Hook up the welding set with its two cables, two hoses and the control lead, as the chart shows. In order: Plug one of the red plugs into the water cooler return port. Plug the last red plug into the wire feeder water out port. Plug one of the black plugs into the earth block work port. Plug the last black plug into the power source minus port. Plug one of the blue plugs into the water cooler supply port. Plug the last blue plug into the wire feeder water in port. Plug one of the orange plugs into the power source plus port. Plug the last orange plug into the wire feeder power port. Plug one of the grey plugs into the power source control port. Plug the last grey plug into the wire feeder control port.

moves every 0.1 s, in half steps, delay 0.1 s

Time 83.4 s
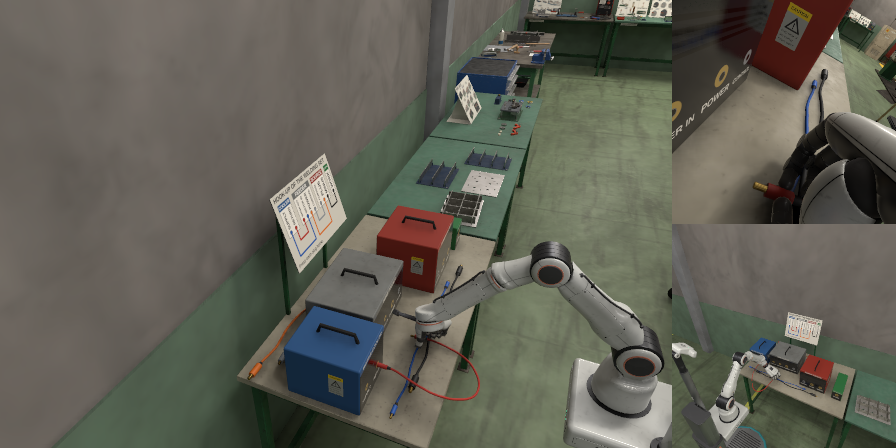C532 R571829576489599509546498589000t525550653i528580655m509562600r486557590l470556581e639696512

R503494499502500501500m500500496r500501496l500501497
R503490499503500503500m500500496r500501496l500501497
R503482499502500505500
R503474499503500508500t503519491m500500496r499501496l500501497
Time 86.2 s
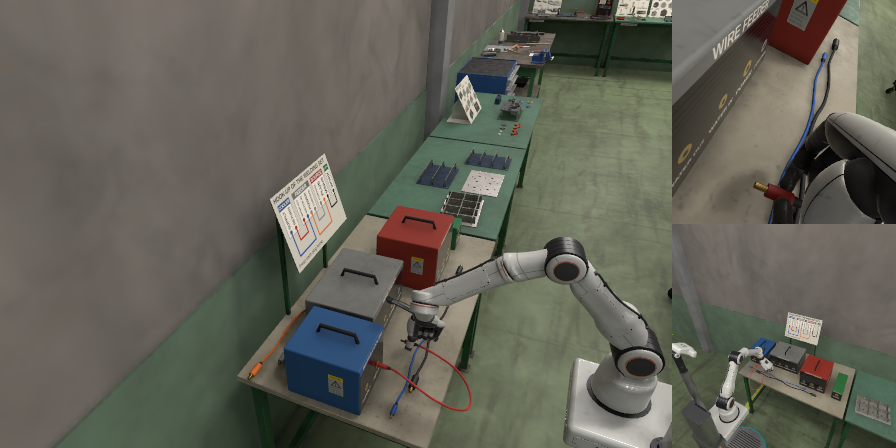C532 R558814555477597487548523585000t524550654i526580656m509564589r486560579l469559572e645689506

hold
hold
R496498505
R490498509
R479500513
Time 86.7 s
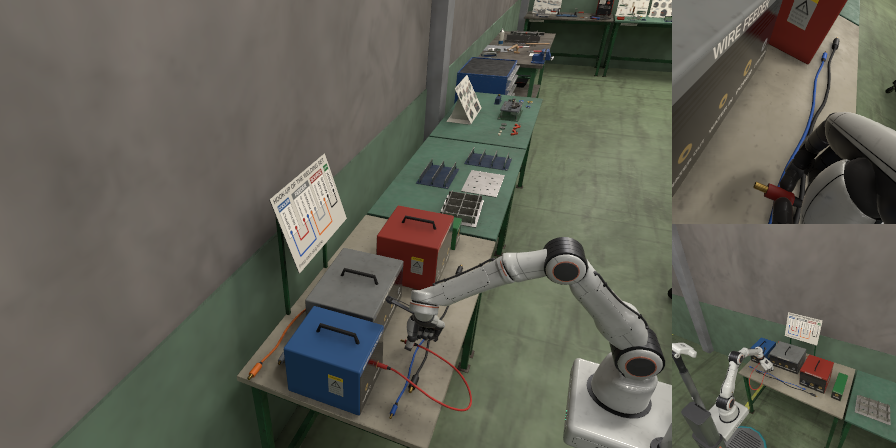C532 R558814555477597487549523584000t524550654i526580656m509564589r486560579l469559572e645690506

R468498517500502500500
R467498516
R472498514500502500500
R483498510
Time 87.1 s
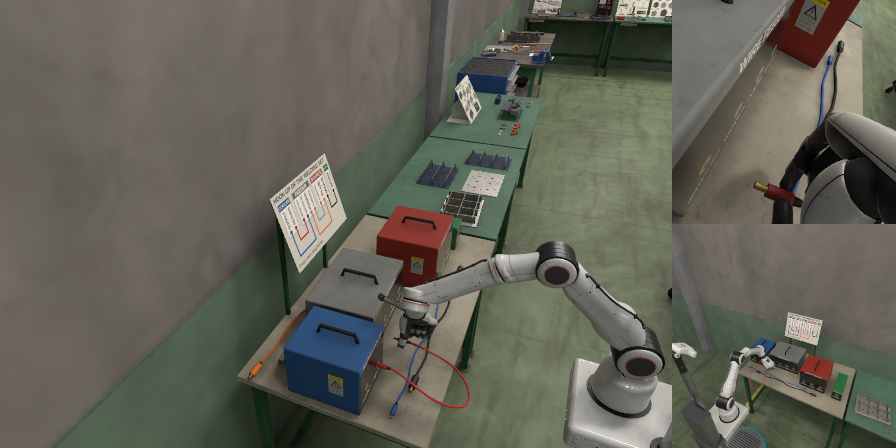C532 R552814558478597487550523584000t524550654i526580656m509564589r486560579l469559572e640694508

R493498506
R499496502
R502498501500500500500
hold
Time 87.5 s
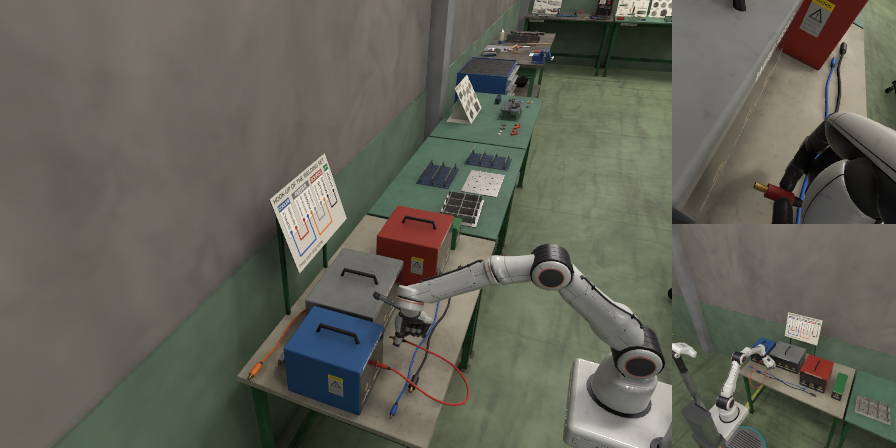C532 R549814560478597487550523584000t524550654i526580656m509564589r486560579l469559572e638696509

hold
R493498501
R484496506
R473496512
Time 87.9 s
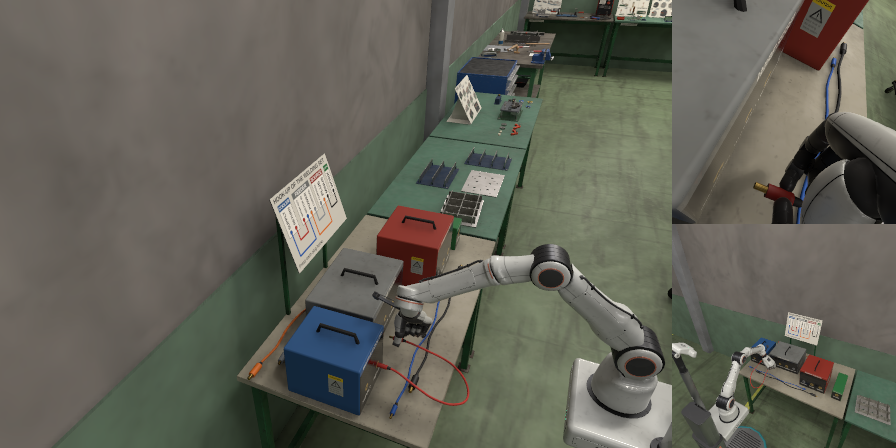C532 R548814560478597487550522584000t524550654i526580656m509564589r486560579l469559572e638697509

R467496514500502500500
R474498510
R487498505
hold
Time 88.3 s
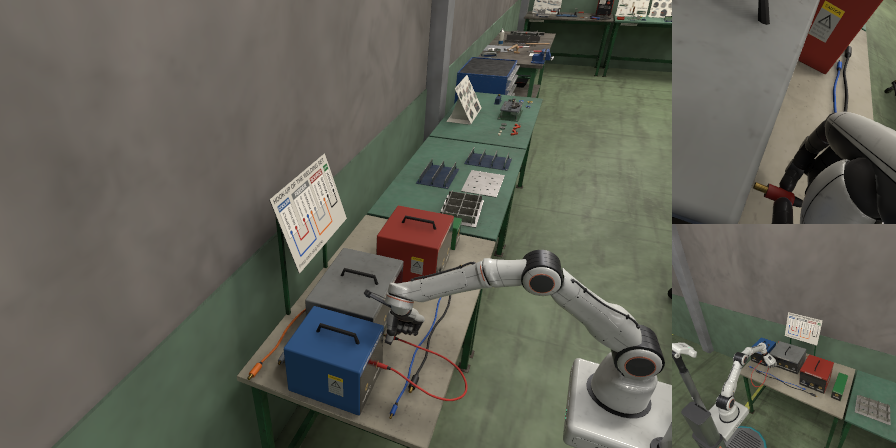C532 R542814562478597487551522583000t524550654i526580656m509564589r486560579l469559572e633703510

hold
hold
R499498502
R496496505
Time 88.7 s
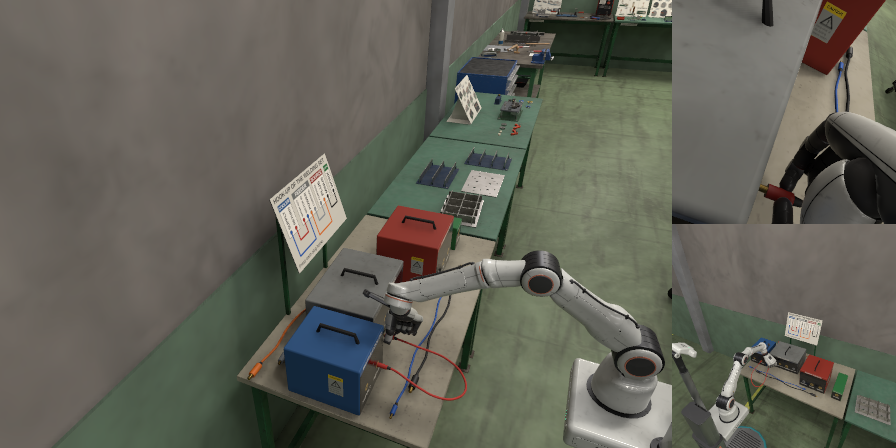C532 R541814562478597488551522583000t524550654i526580656m509564589r486560579l469559572e633703511

R493496506
R494498504
R494498504
R491496505
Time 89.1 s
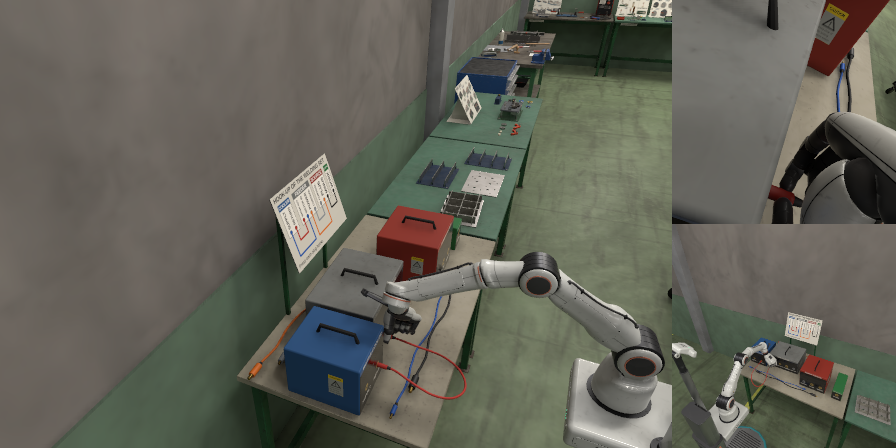C532 R540814563478597487551522583000t524550654i526580656m509564589r486560579l469559572e632704511

R491498505
R493500506
R496498505
R497496503
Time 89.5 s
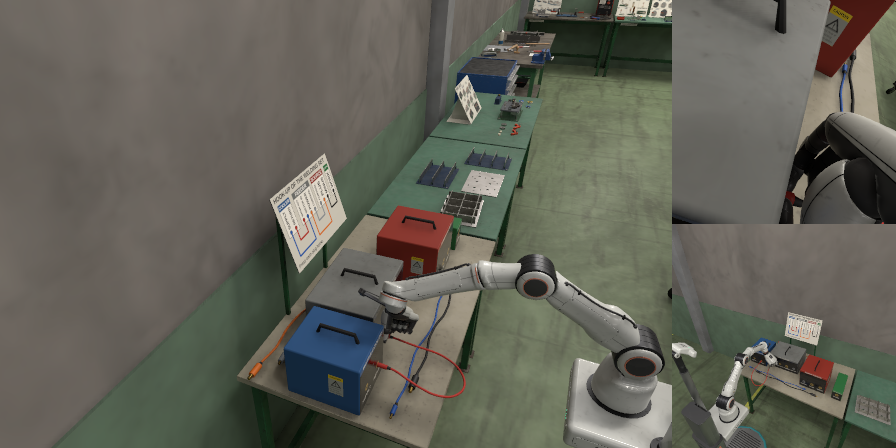C532 R538814564478597487551522583000t523550654i526580656m509564589r486560579l469559572e631707512

hold
hold
R499496502499494502500t505519491i504481488r500501500
R497496501499484502500
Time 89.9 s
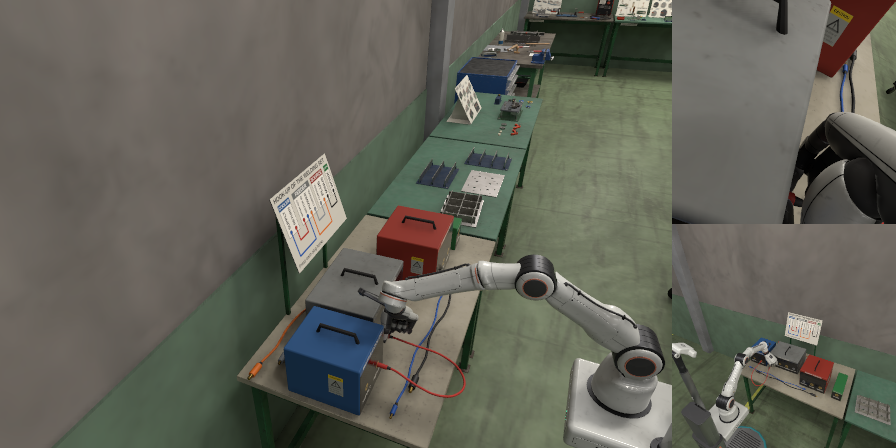C532 R537814565478597487550522583000t523550654i526580656m509564589r486560579l469559572e631707512

R497496501500476500500
R498496499500474500500
R497496501502480501500
R495494502502488501500
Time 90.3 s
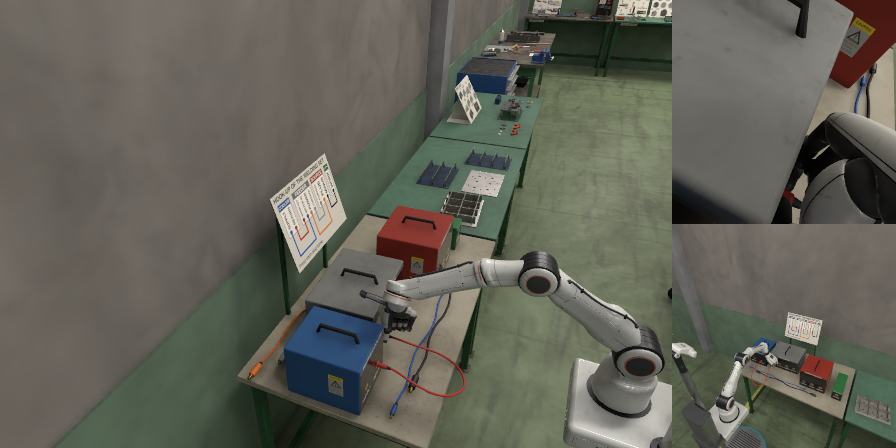C532 R537814565480597484536523590000t526551654i527580656m509564589r486561580l469559572e633704512

R490496502
R488496501
R485496504
R485496504
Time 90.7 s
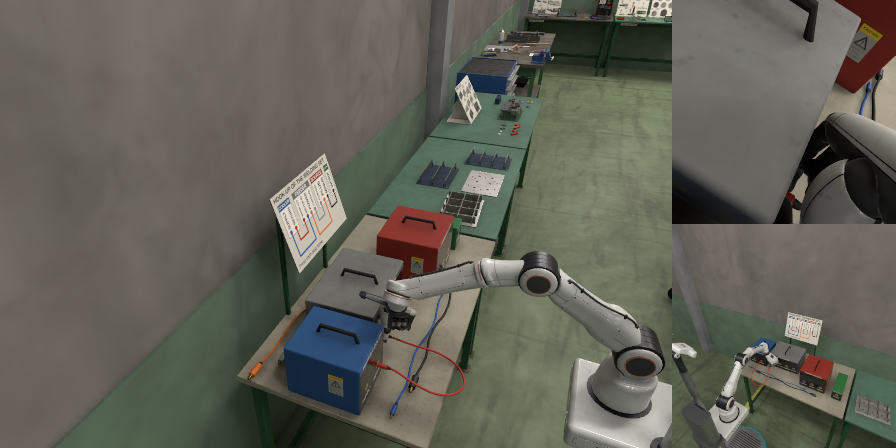C532 R536814565481597483534522591000t525551654i526580656m509564589r486561580l469559572e633704512

R484496506
R482496507
R482496507
hold
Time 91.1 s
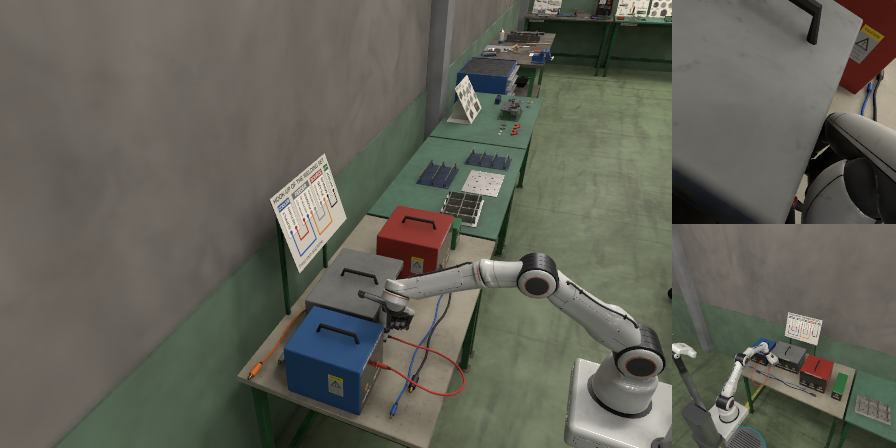C532 R535814566481597483534522591000t521551654i526580656m509564589r486561580l469559572e632706512

hold
hold
R493496501500498500500
R498496499
hold
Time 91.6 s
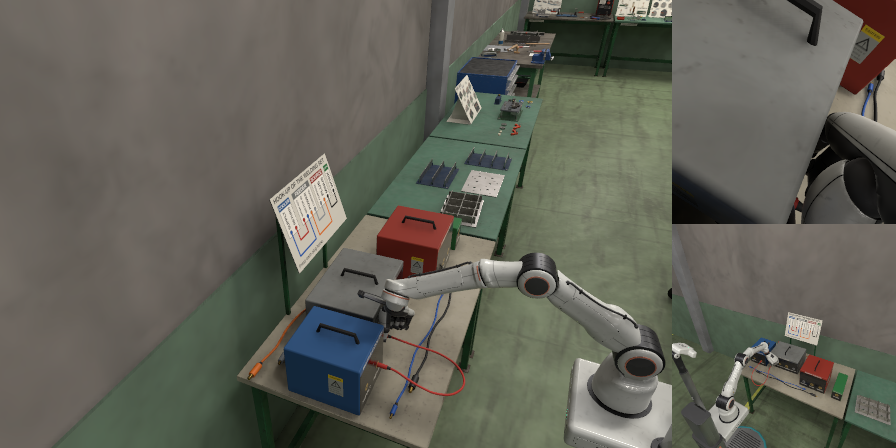C532 R535814566480597484534523591000t521551654i527580656m509564589r486561580l469559572e632706513

hold
Rt505519491i503481489
hold
hold
hold
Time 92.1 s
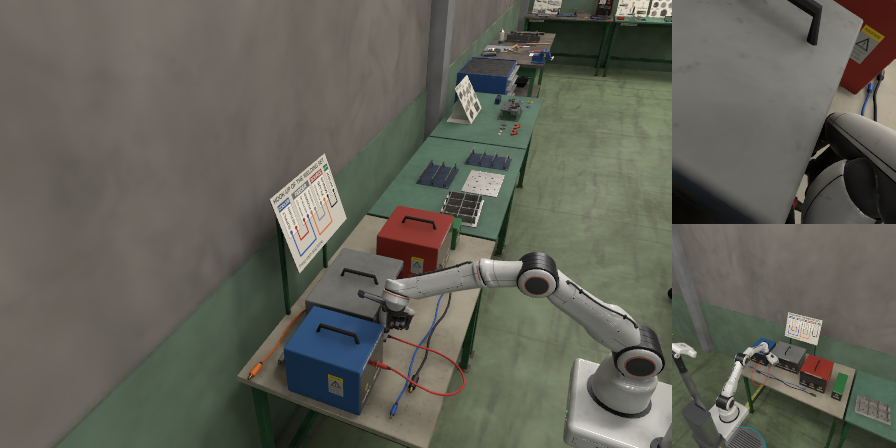C532 R535814566480597483534523591000t522551654i528580656m509564589r486561580l469559572e632706512

R498498499
hold
R500498500
hold
hold
R501498498
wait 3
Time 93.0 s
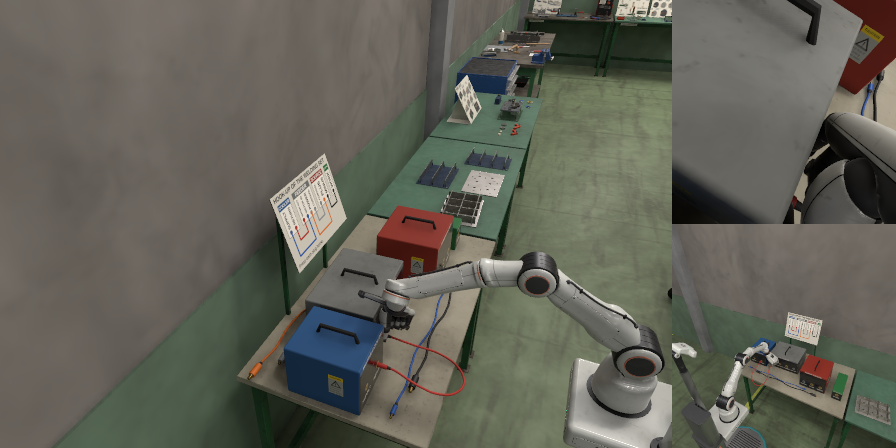C532 R535814566480597483534523591000t523551654i528580656m509564589r486561580l469559572e632705512

hold
R503498499500500500500
hold
hold
hold
R503498499500500500500
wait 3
Rt503513493i501486492
Rt501504498i500496498
Rt500499500i500501500
Rt500499500
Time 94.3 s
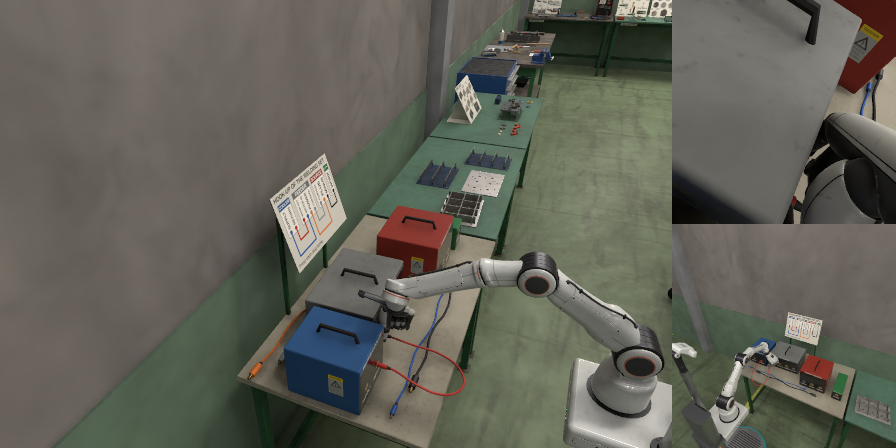C532 R536814565481597483535523591000t523551654i528580656m509564589r486561580l469559572e632705512

Rt500498500i500502500
Rt500498500i500502500
Rt500495500i499506500m500499503r500499502l500499502
R502498501i499506500m500499508r500499505l501497504
Rt501498501i498504500m500499508r500498505l501497508
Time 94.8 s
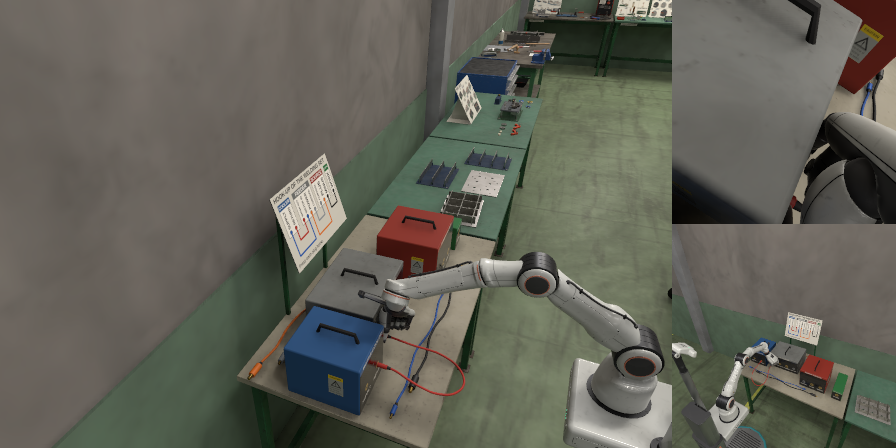C532 R535814565481597483534523591007t523546654i528586657m509563591r486560581l469559574e632705512

Ri498501500m500500509r500498509l501499505
R504498500500502500500t501501500i498499500m500500508l500500503
R509500495500508500500m500499507r499501505l500500502
R514502489500512500500m500500503r500500503l500500502
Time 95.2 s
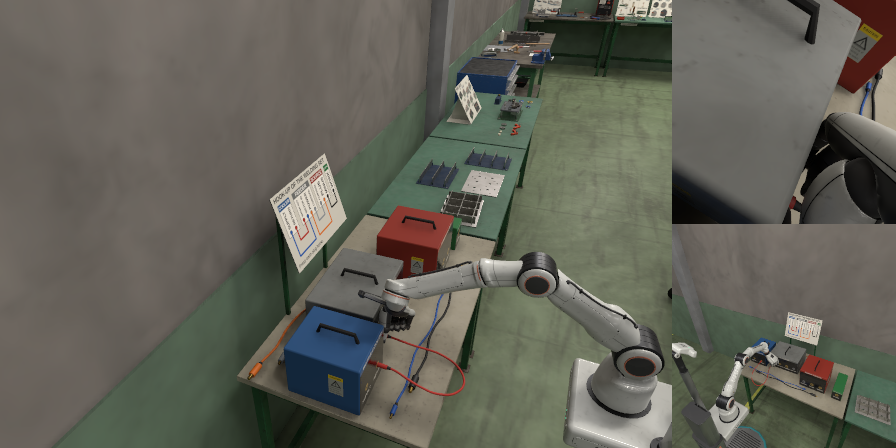C532 R536814565481597484536523591008t524545655i525588657m509562603r486558590l469556580e632705512

R517504486500514500500m500500502r500500503l501500502
R516504488500516500500r500499502l501500502
R510500493l501500502
R505498498
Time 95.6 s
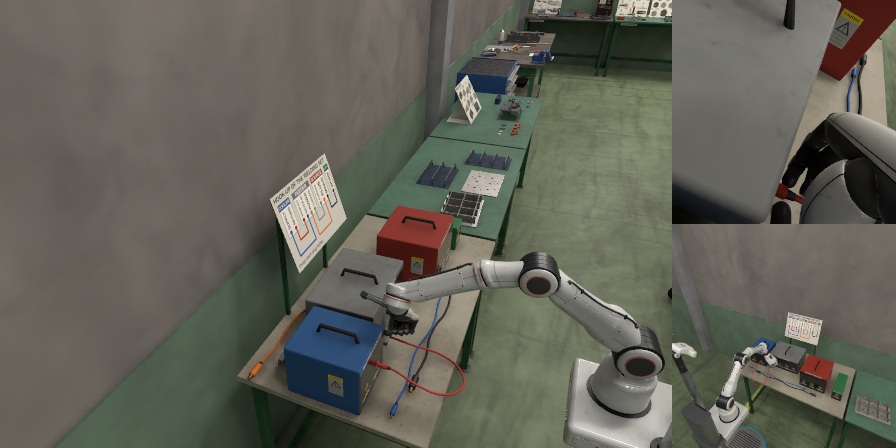C532 R539815563479597486545522586008t524545654i525588657m509562605r486557593l470556583e632704511

Rl500499502
Rl500499501
Rt500503500i500496500
Rt500505500i501495500
Ri501495500
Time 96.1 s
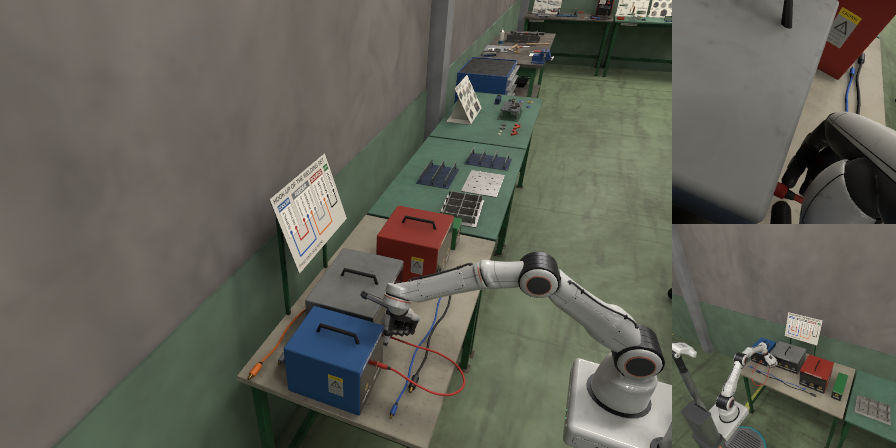C532 R539815563479597486545522586005t524547654i525586657m509562605r486557594l469555585e632704511

Rt500503500i500499499
Rt500502500i500500499
Rt501501499i501495498
Rt501509495i502487494m500500496r500500496l501501497
Rt502516491i503480489m500499495l501501496
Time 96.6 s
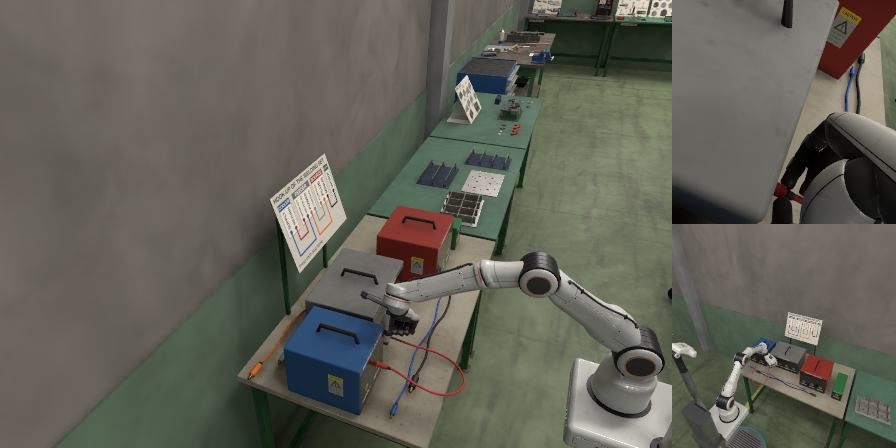C532 R539815563479597486545523586001t525551654i526583657m509562605r486557594l469555584e632704511

Rt502518491i504480489m500500495r500500496
Rt503519491m500500495r500500496l501501496
Rm500500496r500500496
Ri504481489m500500496r500501496l501501497
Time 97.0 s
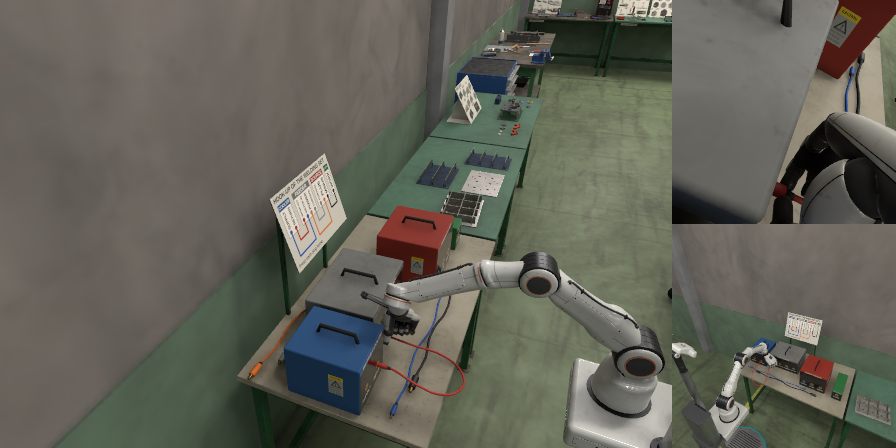C532 R539815563479597486545523586000t525552653i526581656m509562598r486557588l470557579e632704511

Ri504480489m500500496r500501496l500501497
Rm500500496r500501496l500501497
R497498503m500500496r500501496l500501497
R494498504m500501496l500501497
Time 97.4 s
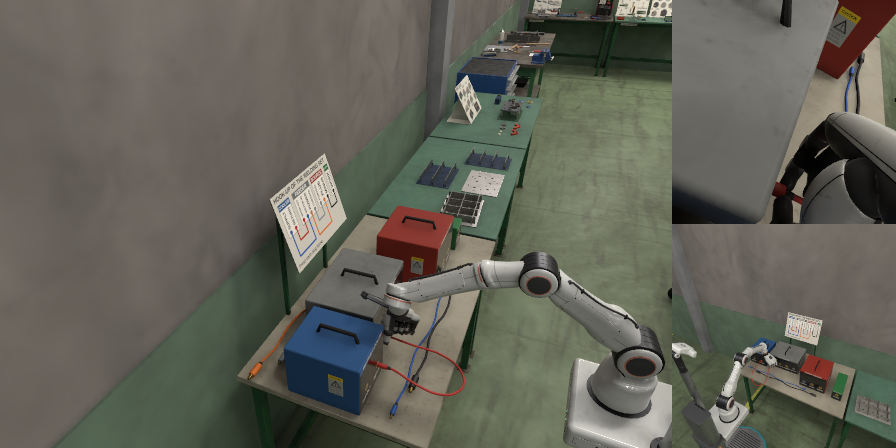C532 R539815563479597486545523586000t525552653i526581656m510562593r486558583l470558575e632704511

R492498503r499502498
R490496502502500501500t503519491m500502498r499502498
R490494502
R488494503
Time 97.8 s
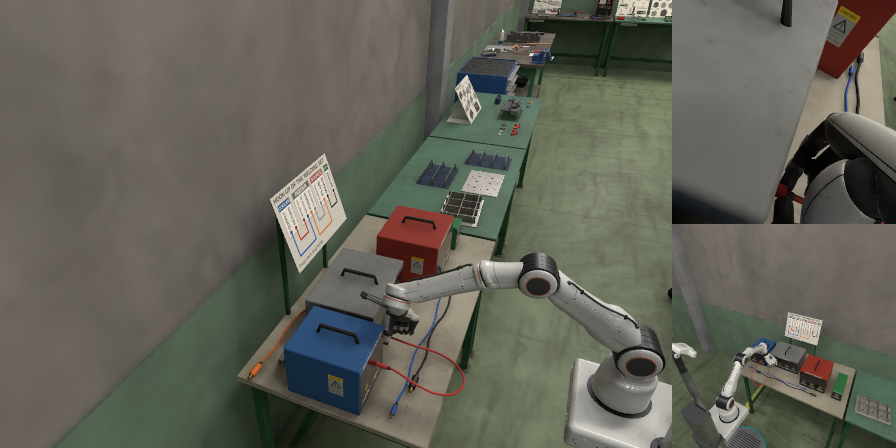C532 R539815563479597486546522586000t523552653i526581656m510564589r486560580l469559573e632705511

R487494505
R488494508
R486494507500498500500
R485496509
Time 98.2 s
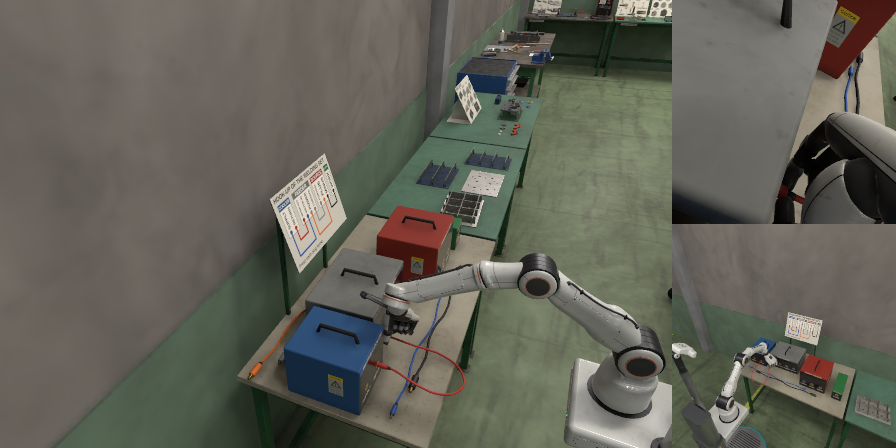C532 R538815563479597487546522586000t523553653i526582656m510564589r486560580l469559572e632705511

R483496508
R485498504
R485496504
R484496506
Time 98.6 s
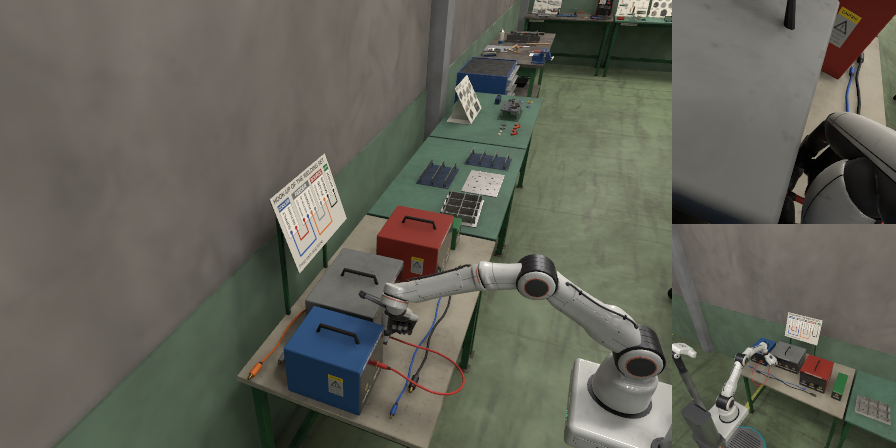C532 R537815564479597486547522586000t522553653i526582656m510564589r486560580l469559572e631707511

R482494505
R482494505
R483494508
hold
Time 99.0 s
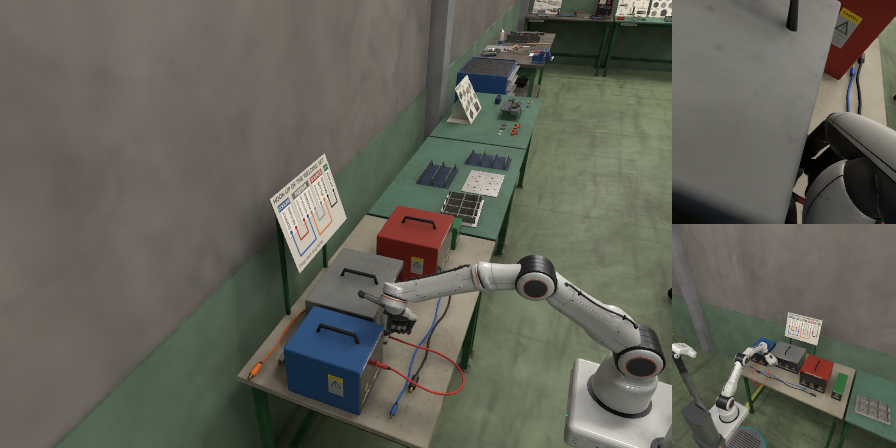C532 R537815564479597486547522586000t520553653i526582657m510564589r486560580l469559572e630707512

R483496510
R483496510
R483498510
R481498509
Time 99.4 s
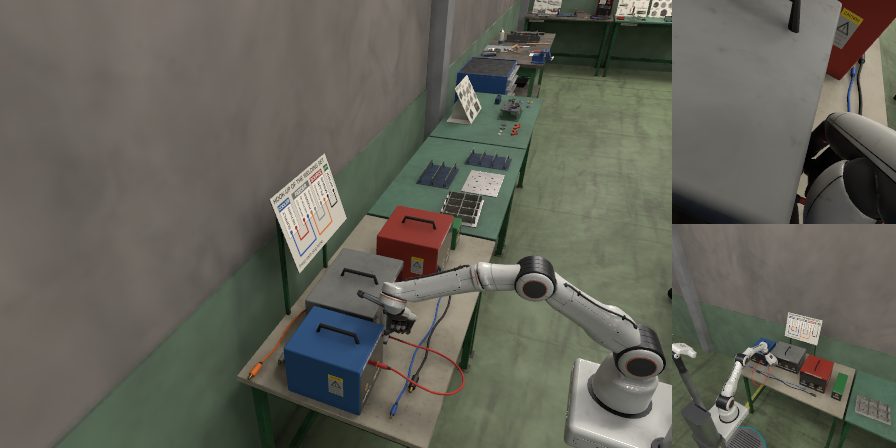C532 R536815564478597486547522586000t518553652i526582657m510564589r486560580l469559572e630708512

R481496509
R481496509
hold
hold
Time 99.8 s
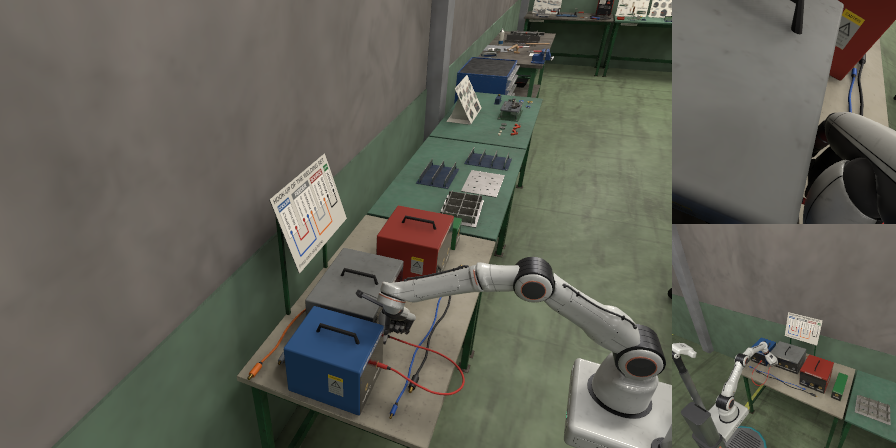C532 R535815565479597487547522585000t518553652i526582657m510564589r486560580l469559572e629709512

hold
R489496506
R494496504
R494496504
R494496504
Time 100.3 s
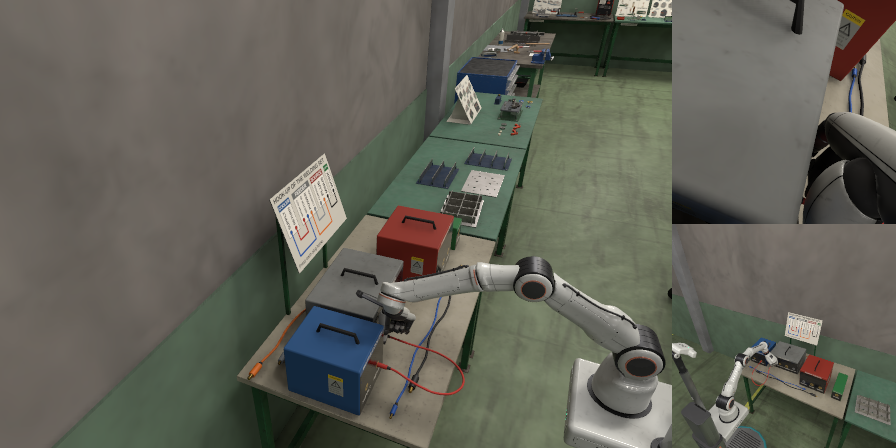C532 R535815565478597487547522586000t518553653i526582657m510564589r486560580l469559572e630709512

R495496502
R497496503
hold
R497496503
R497496501
R499496502
hold
R500496500
hold
R502496501
hold
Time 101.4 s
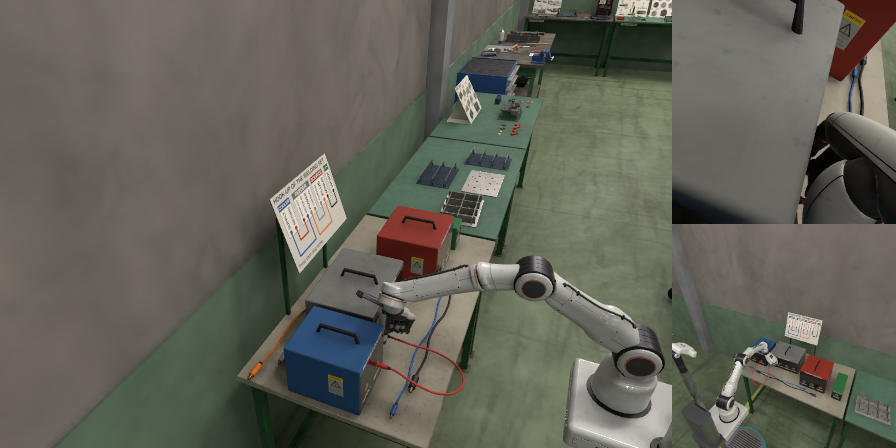C532 R536815564479597486546522586000t520553653i527582657m510564589r486560580l469559572e630708512

R503496499
R504496500
Rt506516492i503481489r500501499
R504498500t505512495i502485492m500500499r500502498l500501499
Rt505508497i501488494m500500498
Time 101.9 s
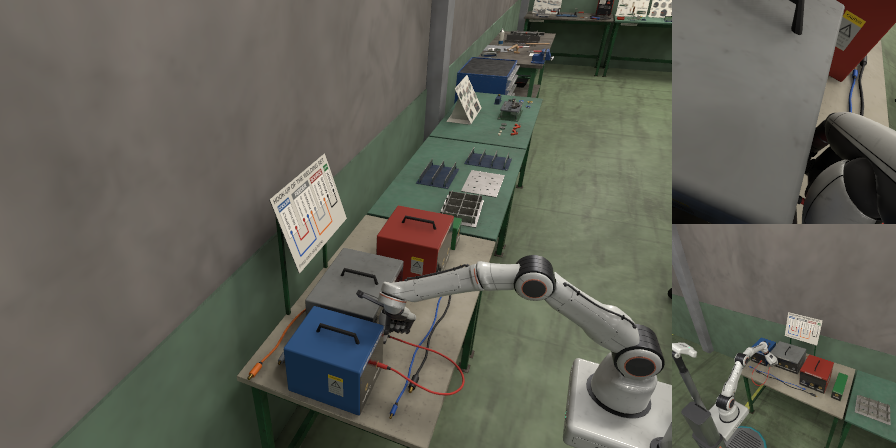C532 R536815564479597486546522586000t520552653i526582657m510564589r486561580l469559572e630707512

Rt505511496i502487493m500500499
Rt505514495i503485492
Rt505515493i503484491m500500501
Rt502507497i501492496
Rt500499500i500500501m500500499
Rt500499500i500501500m500500499
Rt500499500i500502500
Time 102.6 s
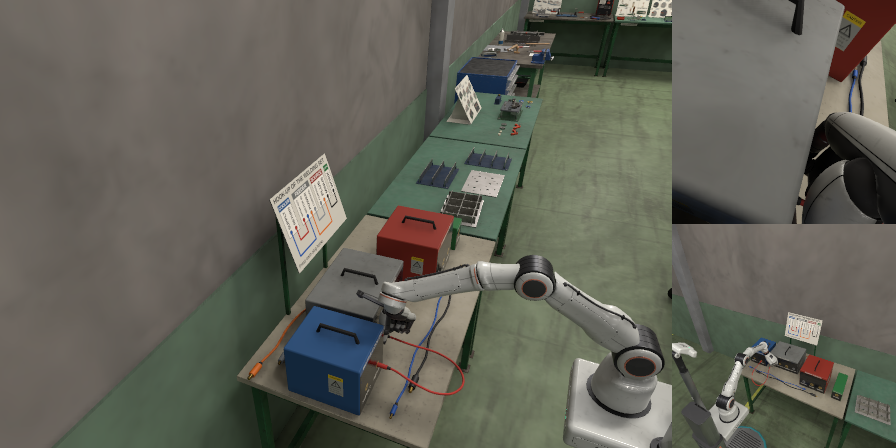C532 R536815564479597486546522586002t520550653i525582658m510564588r486562578l469560571e630707512

R503498499t500498500i500502499
Rt500497500i499503499
Rt502493501i499507499m500498507r500499502l501497503
Rt503495501m500498512r500497508l502495506
Rt504497501i500503500m499498512r500498506l501498506
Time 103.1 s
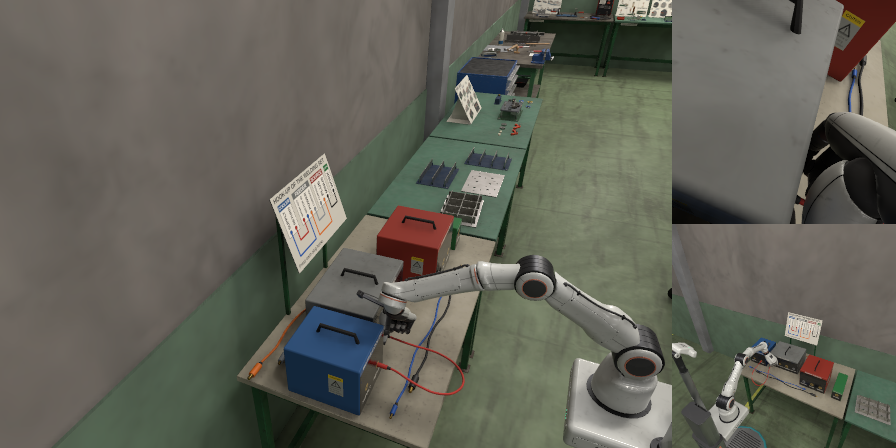C532 R536815564479597486546522586008t520546654i525587657m510563589r486561579l469559572e631707512

Rm499500509r500498509l500499504
Rm500500506r500498507l500501505
Rm500500503r500499507
Rm500500502r500500503l500501504
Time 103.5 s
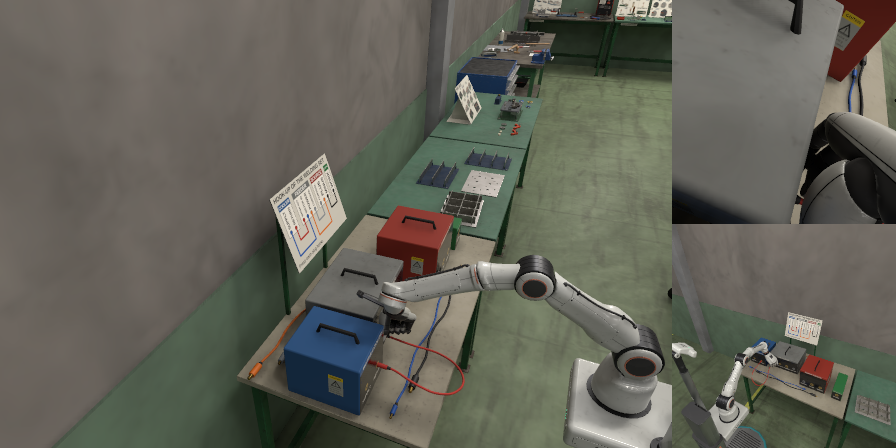C532 R536815564479597486546522586012t524543655i525591657m509562603r486558590l469556579e631707512

Rr500500502l500500502
Rm500500501
R504492500l501499501
R507484499
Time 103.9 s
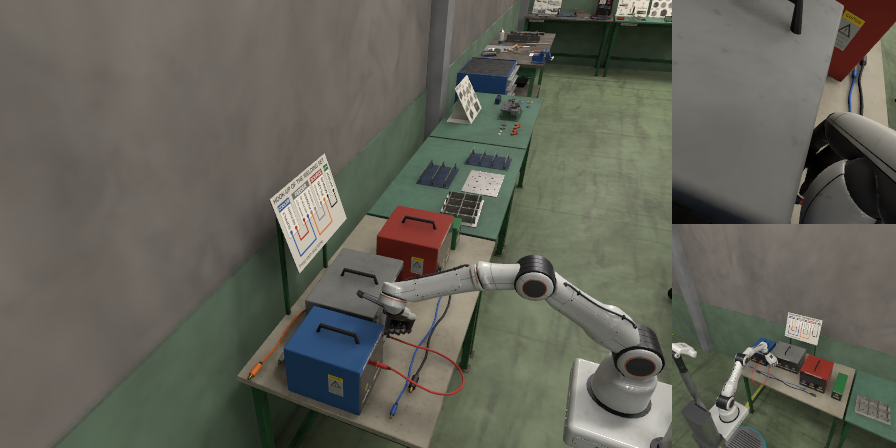C532 R536815564479597486546522586012t524543655i525590657m509561605r486557593l469557583e631707512

R513470499l501499501
R521456498
R538444497502498501500
R557438495506498501500i499501500
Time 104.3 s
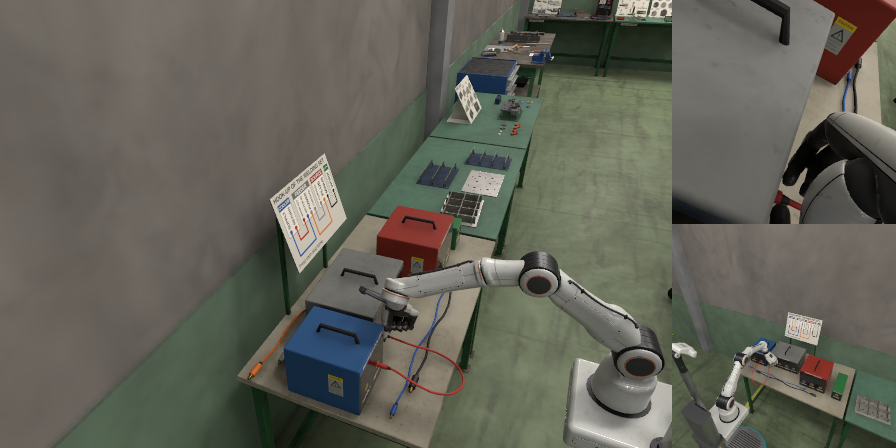C532 R538809564479597486546522586012t524543655i525590657m509561605r486557594l470556584e633703511

R578444491513496499500t500494500i499506500
R594456490518494499500t500493500i499507500
R603468489518494499500
R605474490516496498500
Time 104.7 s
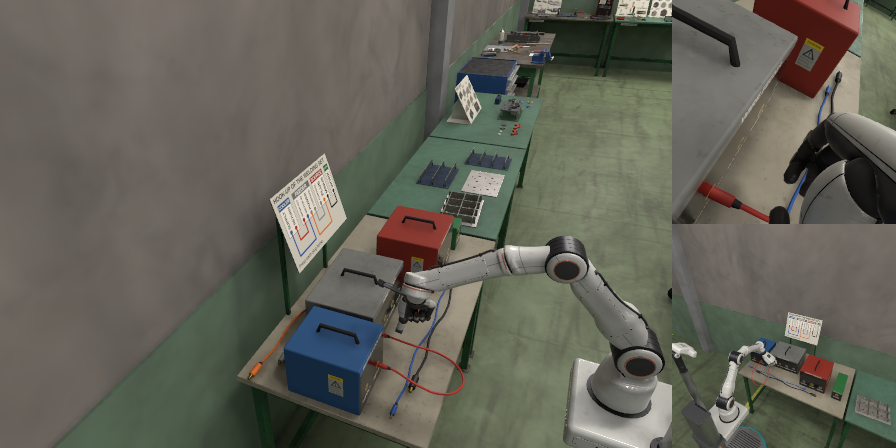C532 R554798563478597494542515589019t524538655i524596657m509561605r486557594l470556584e648687506

R607480491514496498500
R609488492514496498500
R605494495512498499500
R599496494510498498500
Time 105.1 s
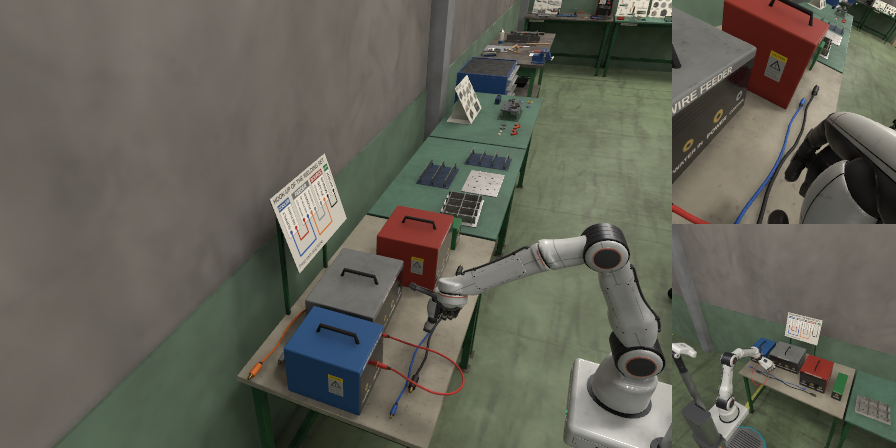C532 R576793561477597504538505592022t524536655i524598657m509561605r486557594l470556584e666675500

R585496496508498497500
R567498497505500498500
R549500498505500498500
R531500499
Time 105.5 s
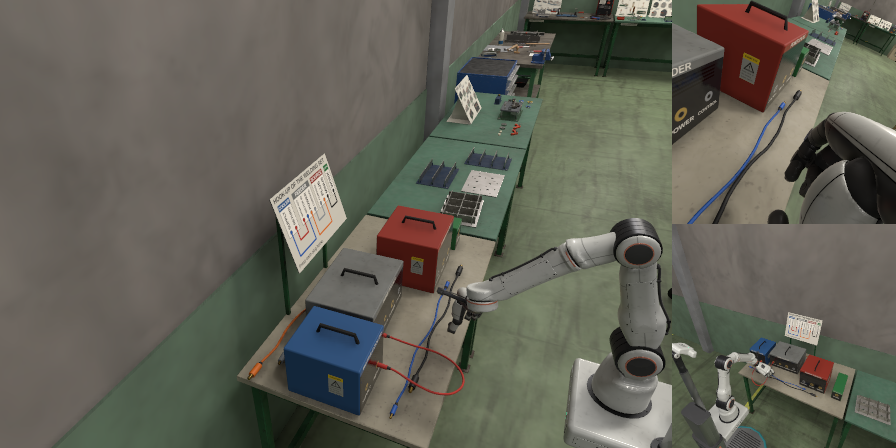C532 R594792560477597510537500593022t524536655i524598657m509561605r486557594l470556584e680669496

R516498498
hold
hold
hold
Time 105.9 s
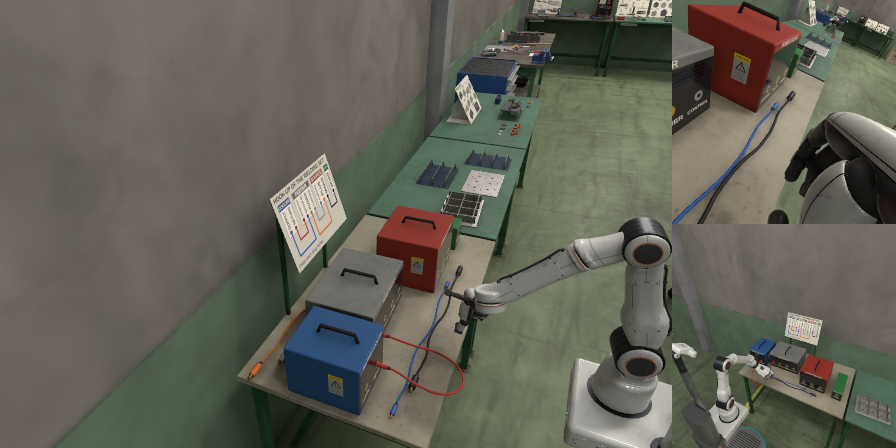C532 R599792560477597511537498593022t524536655i524598657m509561605r486557594l470556584e683669495

hold
B500499500
B501494500
B502484500
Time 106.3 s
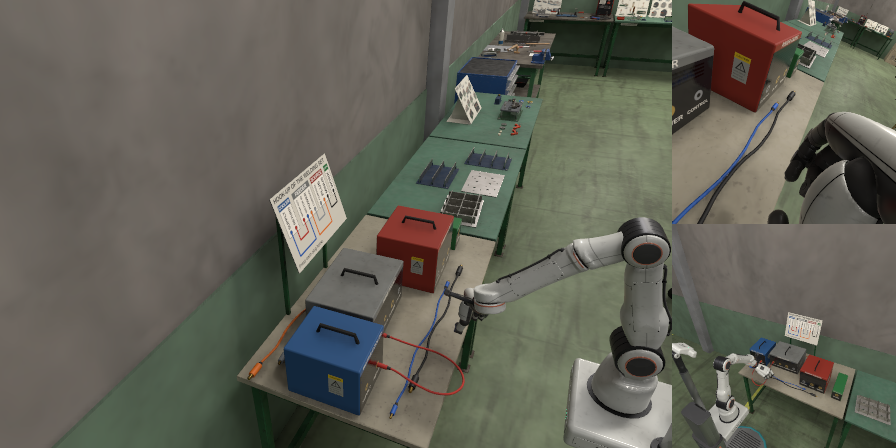C532 R598792560478597511537498593022t524536655i524598657m509561605r486557594l470556584e683669495

B504473500
B506463500
B507454500
B508447500
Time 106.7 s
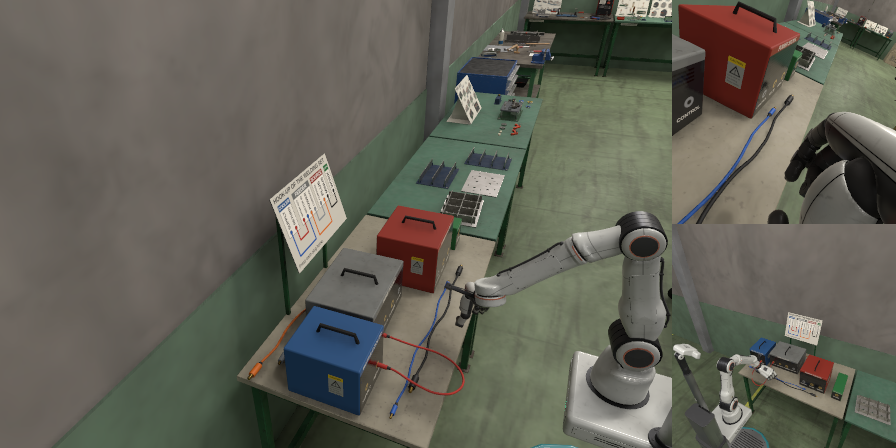C532 R602792570478597511537497593022t524536655i524598657m509561605r486557594l470556584e686669505

B509441500
B509437500
B509434500
B510434500
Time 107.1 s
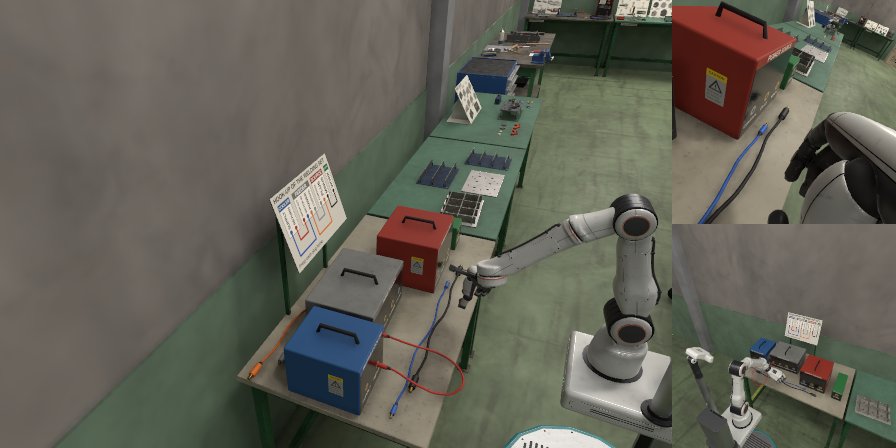C532 R609792594478597511537498593022t524536655i524598657m509561605r486557594l470556584e694669529

B510434500
B509438500
B508444500
B507451501
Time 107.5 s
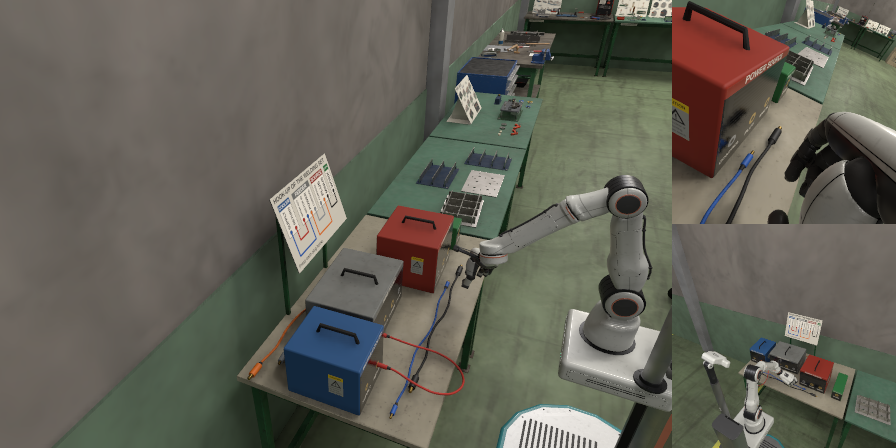C532 R618793622478597511537498593022t524536655i524598657m509561605r486557594l470556584e703669556

B506459501
B505467500
B504478499
B502489500
